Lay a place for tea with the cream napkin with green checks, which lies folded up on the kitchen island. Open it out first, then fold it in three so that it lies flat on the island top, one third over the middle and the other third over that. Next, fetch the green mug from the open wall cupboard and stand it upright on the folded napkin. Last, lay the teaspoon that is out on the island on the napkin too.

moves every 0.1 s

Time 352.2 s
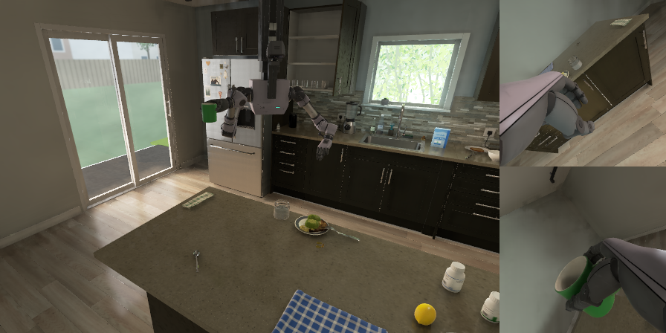C522 R444565616469521407405500531072t515501626i524588625m505588626r486587622l464585610e464618704 L626667700495600493561508579035t515479625i523428625m505428625r489460566l473462560e651630801

B499497470
B500498474
B500499478
B500499481
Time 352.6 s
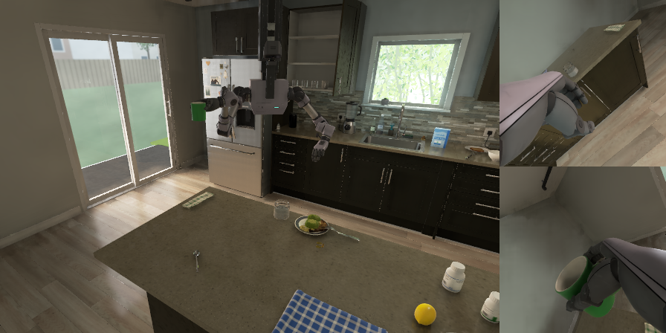C522 R429565624462521410408500539072t514501626i524588626m505589626r486587622l464585610e456618710 L618667693494600494567508574035t515479625i523428625m505428625r489460566l473462560e651630792

B499499486
B499499490
B500500493
hold
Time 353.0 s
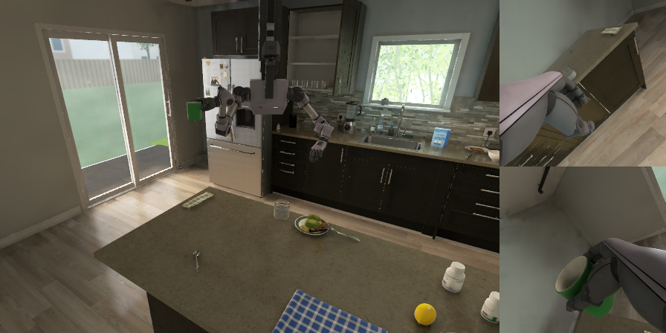C522 R423565628459521411409500542072t514501626i524588626m505589626r486587622l464585610e454618713 L614667690494600494569508572035t515479625i523428625m505428625r489460566l473462560e650630788

hold
hold
hold
Rt503525500i500486500m500492499r499496500
Ri500486500r499496500
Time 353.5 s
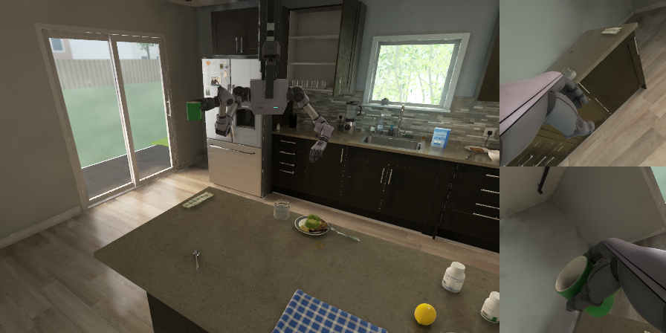C522 R423565628459521411409500542072t514501626i524588626m505589626r486587622l464585610e454618713 L614667690494600494569509572035t515479625i523428625m505428625r489460566l473462560e651630788

Ri500486500r499496500
Rt503525500i500486499r499496500
Ri500486499r499496500
Ri500486499r499496500
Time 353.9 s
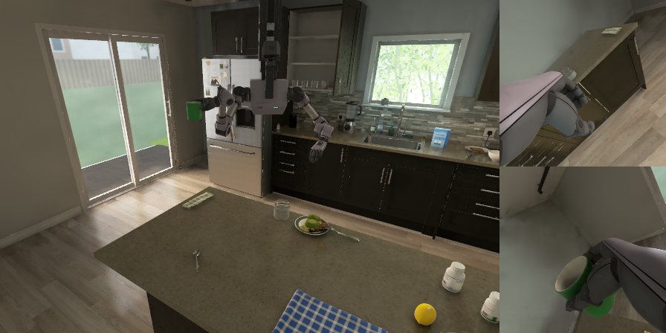C522 R423565628459521411409500542072t515501626i524588626m505588625r486587622l464585610e454618713 L614667690494600494569509572035t515479625i523428625m505428625r489460566l473462560e651630788

R500501500i500486500r499496500
R501511502i500487500r499496500
R501524504500501500500i500486500r499496500
R502538506500502500500i500486500r499496500
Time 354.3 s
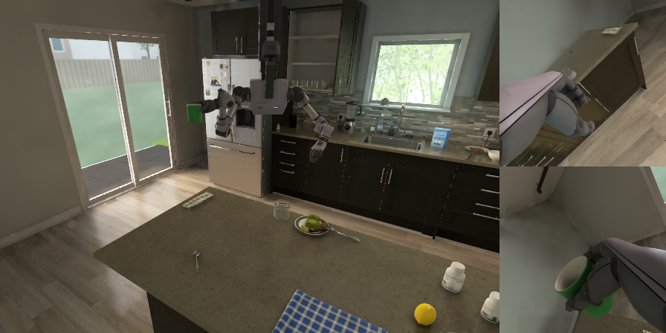C522 R424568629458521411409500543072t515501626i524588626m505588625r486587622l464585610e454621716 L614667690494600494569509572035t515479625i523428625m505428625r489460566l473462560e651630788

R502546507500503500500i500486500r499496500
R502551508500503500500i500486500r499496500
R503551509500503500500i500486499r499496500
R503552509500503500500i500486499r499496500
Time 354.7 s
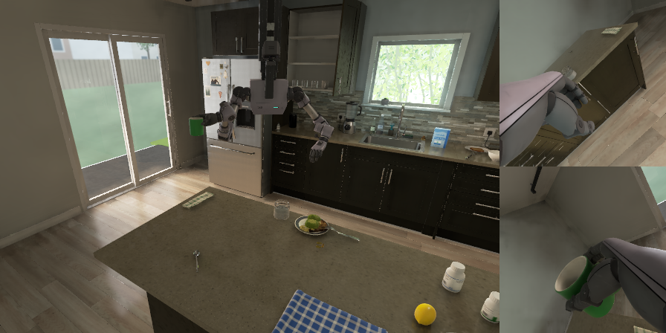C522 R424588632455521413411500546072t515501626i524588626m505588625r486587622l464585610e457632727 L614667690494600494569508572035t515479625i523428625m505428625r489460566l473462560e651630788

R503552508500503500500i500486499r499496500
R502551508500503500500i500487500r499496500
R502551508500503500500t502525500i500487500r499496500
R503552508i500486500r499496500
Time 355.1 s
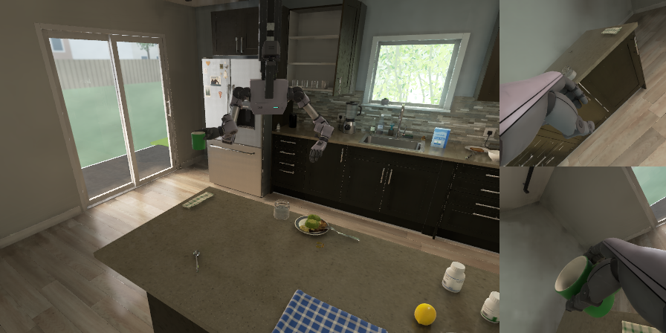C522 R425614636451520415414500550072t515501626i524588626m505588625r486587622l464585610e462641737 L614667690494600494569508572035t515479625i523428625m505428625r489460566l473462560e651630788

R503552508500502499500i500486500r499496500
R503551509501503499500i500486500r499496500
R503550508501503500500i500486500r499496500
R503552508500503500500i500486500r499496500
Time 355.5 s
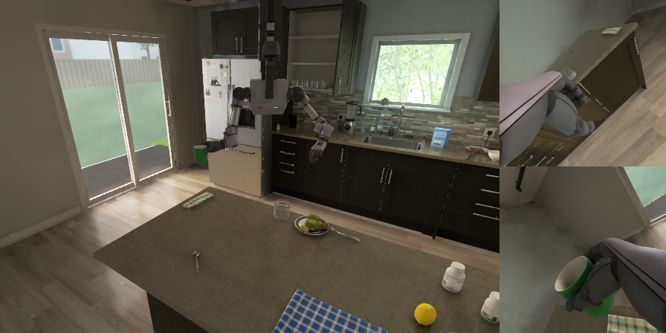C522 R427636640448521417415500553072t515501626i524588626m505588625r486587622l464585610e467646745 L614667690494600494569508572035t515479625i523428625m505428625r489460566l473462560e651630788

R502551508500503500500i500486499r499496500
R502552509500503500500i500486499r499496500
R503551508500503500500i500486499r499496500
R503551508500503499500i500487500r499496500
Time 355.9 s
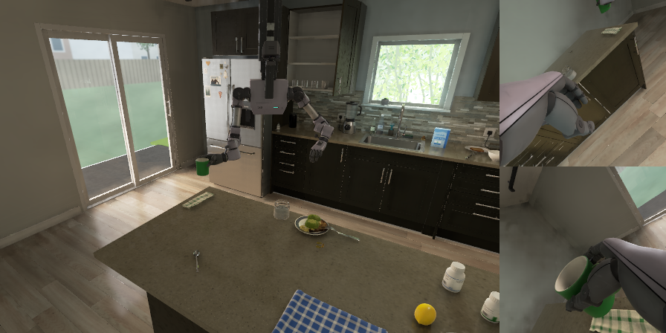C522 R427656643445520419418500557072t515501626i524588626m505588625r486587622l464585610e473648749 L614667690494600494569508572035t515479625i523428625m505428625r489460566l473462560e651630788

R503551507i500487500r499496499
R502544505501502500500i500487500r499496499
R501539503501501500500i500486500r499496500
R500534500i500486500r499495500
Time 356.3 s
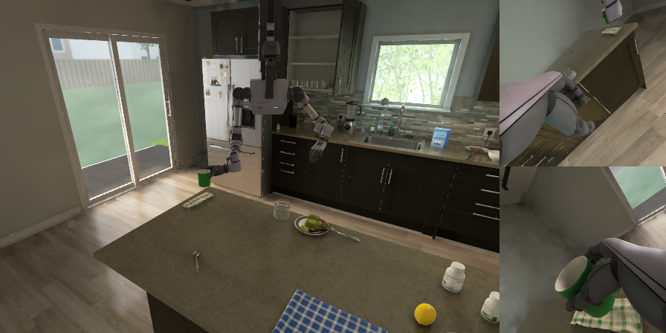C522 R428678646442520421419500559072t515501626i524588626m505588625r486587621l464585610e476647746 L614667690494600494569508572035t515479625i523428625m505428625r489460566l473462560e651630788

R500535500i500486500r499495500
R501529500i500486499r499496500
R501520500t502526500i500486499r499496500
R499510500i500487499r499496500
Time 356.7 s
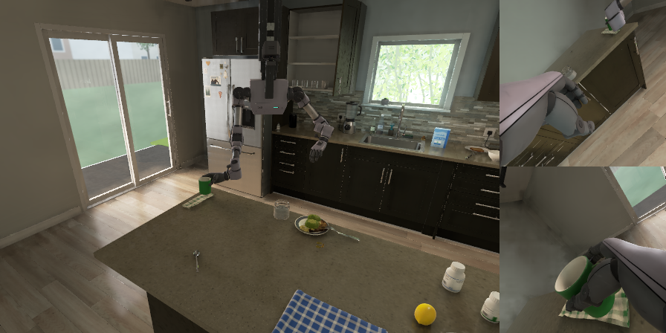C522 R428691646442520421419500559072t515501626i524588626m505588625r486587621l464585610e478644740 L614667690494600494569509572035t515479625i523428625m505428625r489460566l473462560e651630788

Ri500487500r499496500
Ri500487500r499496500
Ri500487500r499496500
Ri500486500r499496500
Ri500486500r499496500
Ri500486500r499496500
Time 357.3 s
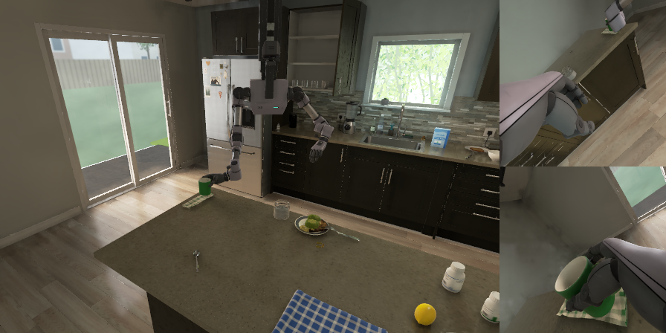C522 R428691646442521421419500559072t515501626i524588626m505588625r486587621l464585610e478644739 L614667690494600494569509572035t515479625i523428625m505428625r489460566l473462560e651630788

R499500499i500486500r499496500
Ri500486499r499496500
R500499499i500486499r499496500
Ri500487499r499496500
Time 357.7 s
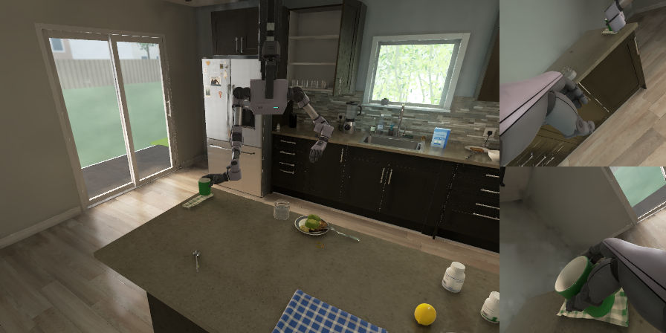C522 R428691646442521421419500559072t515501626i524588626m505588625r486587621l464585610e477644739 L614667690494600494569509572035t515479625i523428625m505428625r489460566l473462560e651630788

Ri500487500r499496500
R500501500i500487500r499496500
R500503499i500487500r499496500
R501504499i500486500r499496500
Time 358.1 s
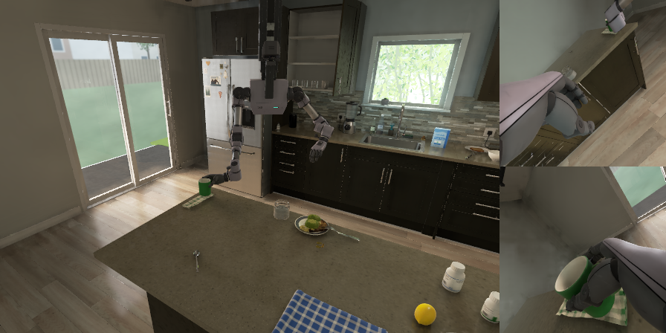C522 R428693646442521421419500559072t515501626i524588626m505588625r486587621l464585610e478643738 L614667690494600494569509572035t515479625i523428625m505428625r489460566l473462560e651630788

R501505499i500486500r499496500
R500505500i500486500r499496500
R500505500i500486500r499496500
R500506500i500486499r499496500
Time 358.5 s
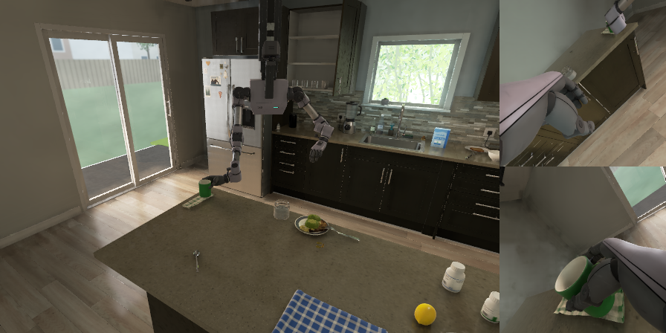C522 R428695646442521421419500559072t515501626i524588626m505588625r486587621l464585610e478642736 L614667690494600494569509572035t515479625i523428625m505428625r489460566l473462560e651630788

R500505499i500486499r499496500
R500505499i500487499r499496500
R500505500i500487500r499496500
R500506500i500487500r499496500
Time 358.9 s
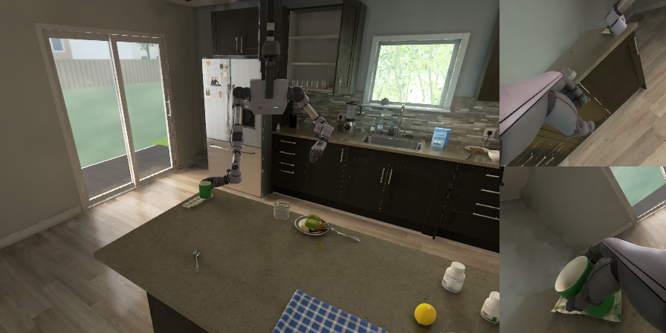C522 R428697646442521421419500559072t515501626i524588626m505588625r486587621l464585610e478640732 L614667690494600494569509572035t515479625i523428625m505428625r489460566l473462560e651630788

R500505499i500487500r499496500
R500505499i500486500r499496500
R501499501i500486500r499496500
Rt500525500i500486500r499496500
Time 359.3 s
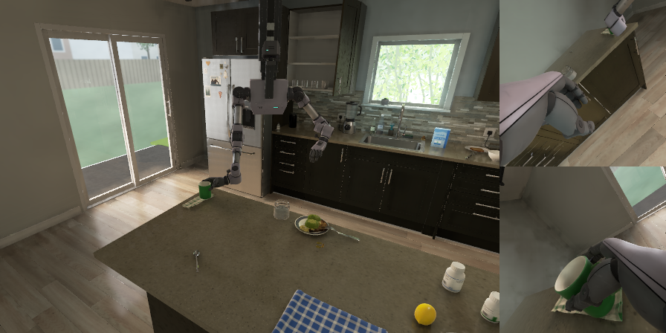C522 R428698646442521421419500559072t515501626i524588626m505588625r486587621l464585610e479639730 L614667690494600494569509572035t515479625i523428625m505428625r489460566l473462560e651630788

Ri500486500r499496500
Ri500486499r499496500
Ri500487499r499496500
Ri501487499r499496500
Rt501518501i500491500m500495500r499497500
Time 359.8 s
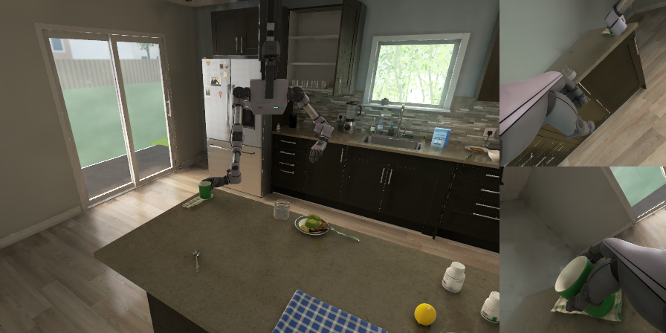C522 R428698646442521421419500559072t515501626i524588625m505588625r486587621l464585610e479640731 L614667690494600494569509572035t515479625i523428625m505428625r489460566l473462560e651630788

Rt500505501i500497501m500498500r500499500
R500501500499500500500t500499500i500500501m500501500r500501500
Ri500501500l500501500
Rm500501500r500501500l500502500
R500500500t500500501i500501500m500501500r500501500
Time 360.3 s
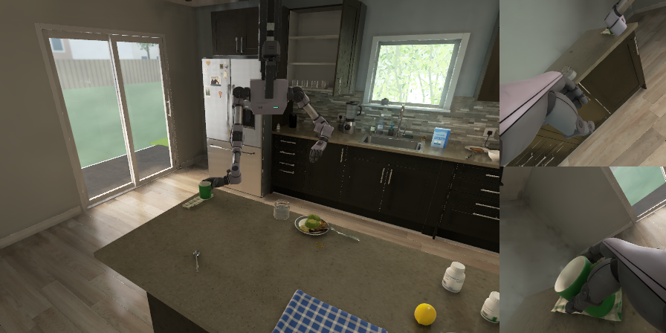C522 R428698646442520421419500559076t515498625i524589626m505590625r486588621l464586610e479639730 L614667690494600494569509572035t515479625i523428625m505428625r489460566l473462560e651630788

Rt500497500i500503500m500503500r500504500l499503500
Rt500492499i501509500m500509500r499509500l498507498
Rt500492498i501514499m500515500r499512500l497512495
Ri501512499m500513500r499513500l497512494
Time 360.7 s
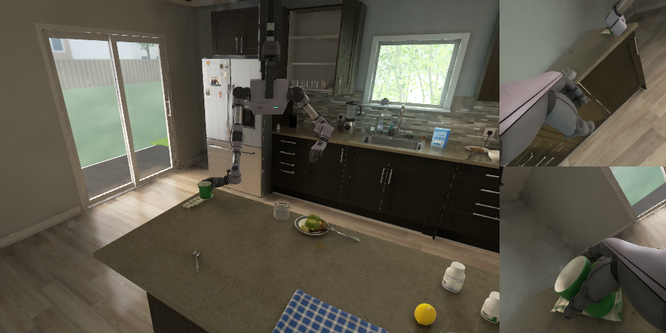C522 R428698646442520421419500559096t515491624i526602625m505602626r484600622l462595607e479639731 L614667690494600494569509572035t515479625i523428625m505428625r489460566l473462560e651630788

Rt500497499r499509500l498507497
Rl499506497
Ri500501500
Rt501499500
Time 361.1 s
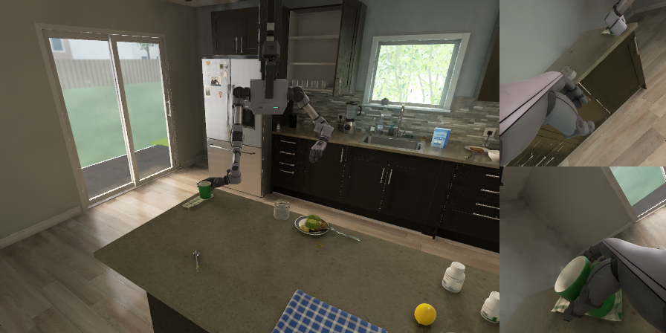C522 R428698646442520421419500559096t514489623i526606624m505606626r484606622l460602603e479639731 L614667690494600494569509572035t515479625i523428625m505428625r489460566l473462560e651630788

hold
R502500503
R506499508
R511499515
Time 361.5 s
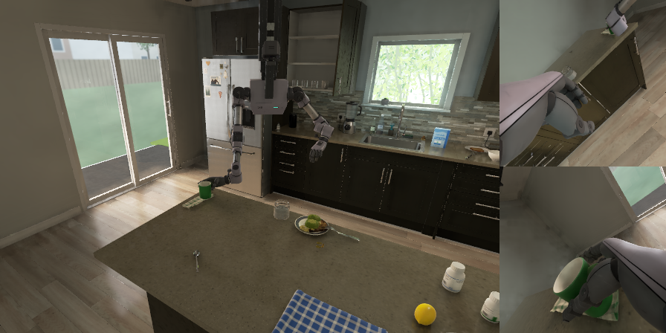C522 R430697648442520421419500559096t515488623i526605624m505606626r484606622l460602603e479641734 L614667690494600494569509572035t515479625i523428625m505428625r489460566l473462560e651630788

R515497521
R517496523
R517496524
R516492523
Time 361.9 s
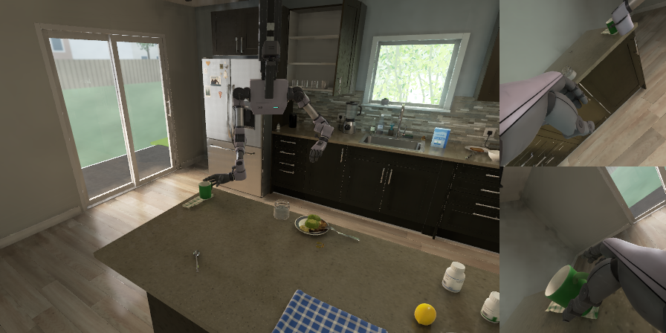C522 R437696657442521421419501559096t515488623i526605624m505606626r484606622l460602603e483648749 L614667690494600494569509572035t515479625i523428625m505428625r489460566l473462560e651630788

R514486523
R509476518
R501464510
R494454503
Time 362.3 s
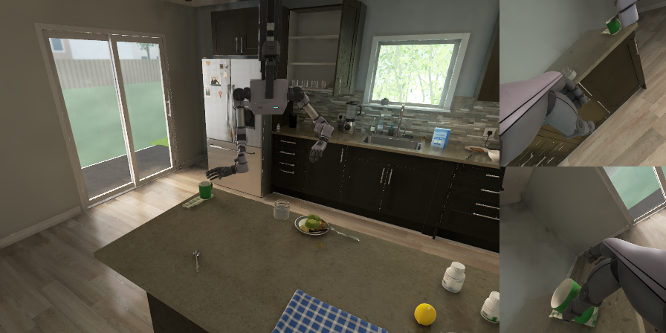C522 R440683664442521421419501559096t515488623i526605624m505606626r484606622l460602603e485652763 L614667690494600494569509572035t515479625i523428625m505428625r489460566l473462560e651630788

R490451500
R489452498
R490452497
R489451497
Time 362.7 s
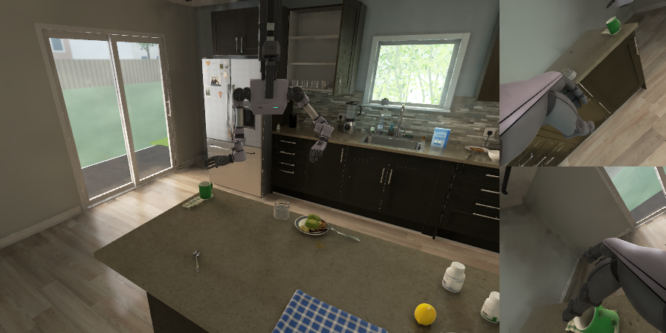C522 R436665663442521421419501559096t515488623i526605624m505606626r484606622l460602603e481652767 L614667690494600494569509572035t515479625i523428625m505428625r489460566l473462560e651630788

R489452498
R489453498
R490452497
R491457497
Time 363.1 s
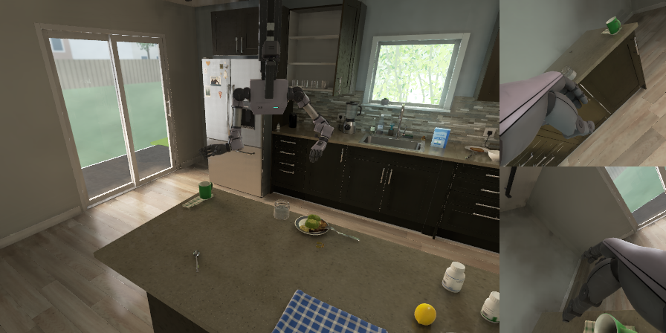C522 R432645663443521421419500559096t515488623i526605624m505606626r484606622l460602603e474652765 L614667690494600494569509572035t515479625i523428625m505428625r489460566l473462560e651630788

R492465498
R495479499
R498490500
R500497500
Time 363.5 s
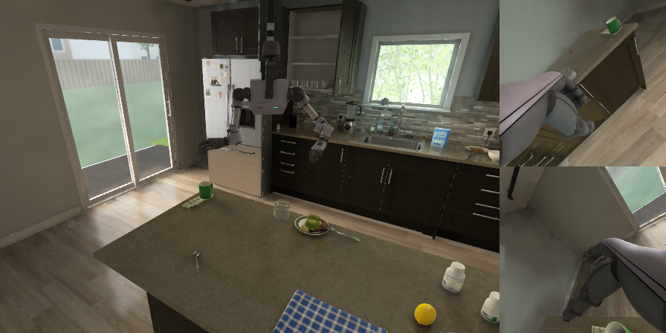C522 R429634662442520421419500559096t515488623i526605624m505606626r484606622l460602603e469651762 L614667690494600494569509572035t515479625i523428625m505428625r489460566l473462560e651630788

hold
hold
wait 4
B501500500
B505498498
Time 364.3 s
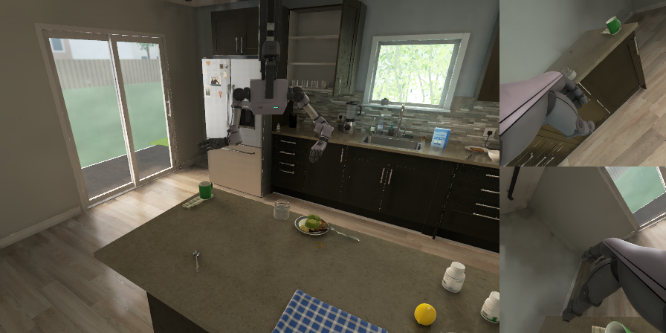C522 R429634662442520421419500559096t515488623i526605624m505606626r484606622l460602603e469651762 L614667690494600494569509572035t515479625i523428625m505428625r489460566l473462560e651630788

R500500500 B510495496
B517492494
B523490492
B528488489
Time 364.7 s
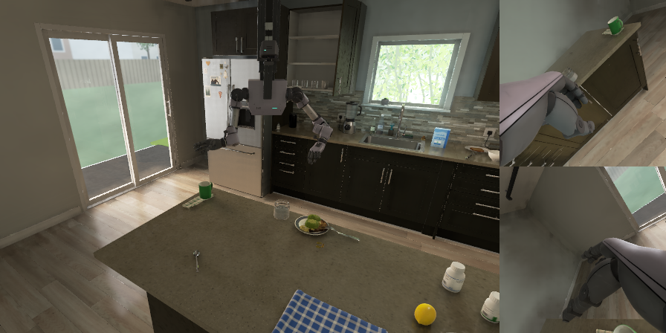C522 R423634656441520422420500561096t515488623i526605624m505606626r484606622l460602603e466651757 L609667680494600494571509570035t515479625i523428625m505428625r489460566l473462560e648630779

B533486487
B539483486
B544481484
B547479483
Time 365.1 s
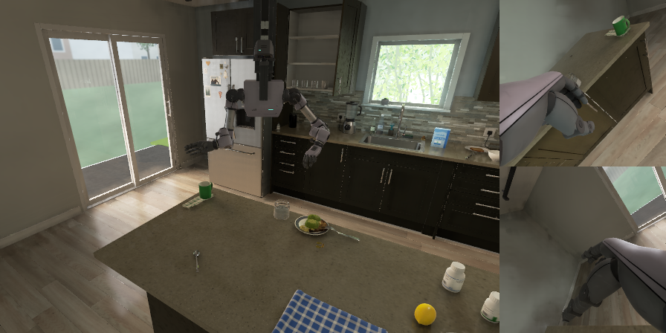C522 R410634644437520425423500564096t515488623i526605624m505606626r484606622l460602603e458651744 L596667660494600494574509567035t515479625i523428625m505428625r489460566l473462560e640630758

B551477481
B555475479
B558474478
B561472477
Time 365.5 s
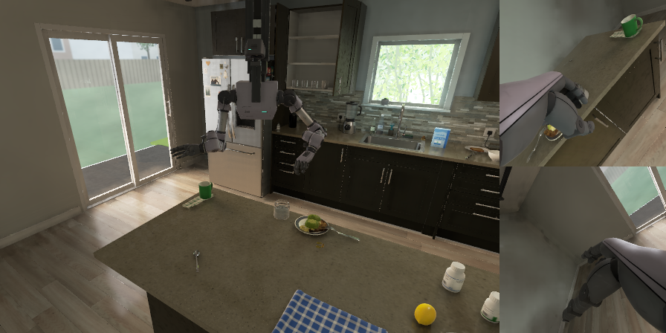C522 R391634628433520429427500569096t515488623i526605624m505606626r484606622l460602603e445651725 L577667632493600495578508562035t515479625i523428625m505428625r489460566l473462560e628630729

B563471476
B565471476
B566470475
B567470475
